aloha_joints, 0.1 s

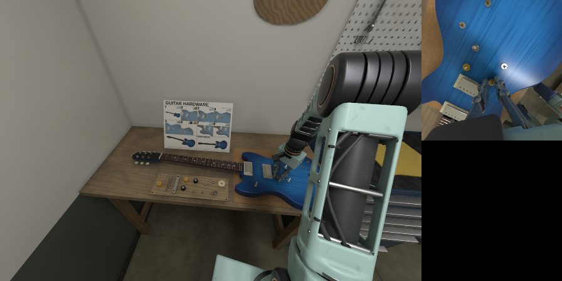R joints -2 34 -11 108 10 39 22, 497 -55 70, 0 0 -100, -61 -79 0, 16. Torso joints 424. Base. Head 15 42. Camera 1 156 687, 72 19 -67, 26 -97 0
[-0.040, 0.586, -0.198, 1.889, 0.179, 0.684, 0.389, 0.11, 0.424, 0.000, 0.000, 0.000, 0.262, 0.733]

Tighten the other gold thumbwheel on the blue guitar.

[-0.145, 0.601, -0.327, 1.884, 0.287, 0.708, 0.733, 0.08, 0.423, 0.000, 0.000, 0.000, 0.261, 0.733]
